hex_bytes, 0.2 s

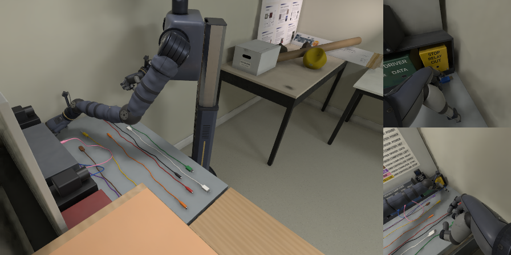R -312 625 1180, 4 50 -86, -100 0 -5, 13, tips 17 27 107, 17 67 108, 6 43 74, -10 40 66, -21 39 59. L -670 762 958, -40 86 32, 69 6 72, 72, tips 15 12 123, 15 -105 124, 6 -44 74, -10 -40 66, -21 -39 59. Base. Camera 786, 4 59 81, 100 -6 0

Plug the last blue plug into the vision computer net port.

800800800800800800DC58008008008008008008008008008008008008008008007EF7FC80B800800800400800800800800800800800800800800800800800800800800800800
